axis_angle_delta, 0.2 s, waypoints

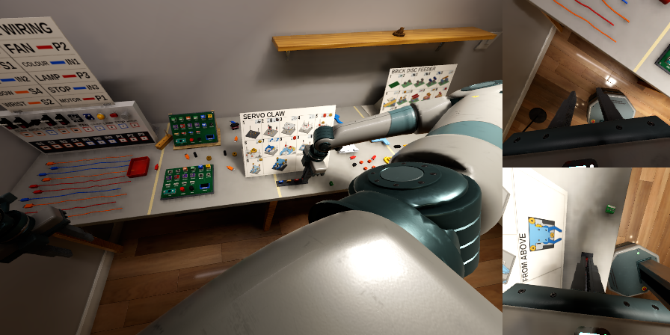R 329 -482 25, 0 0 -100, -90 44 0, 5. L 504 354 127, 0 0 -100, 27 -96 0, 50. Base. Head -33 54. Camera 115 -41 696, 49 -32 -81, -55 -84 0

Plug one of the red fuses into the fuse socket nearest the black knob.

right position: 0.0 0.0 0.0; rotation: 0.56 0.82 0.09 0.3; gripper: 0.0
left position: 0.0 0.0 0.0
base: 0.0 0.0 0.0
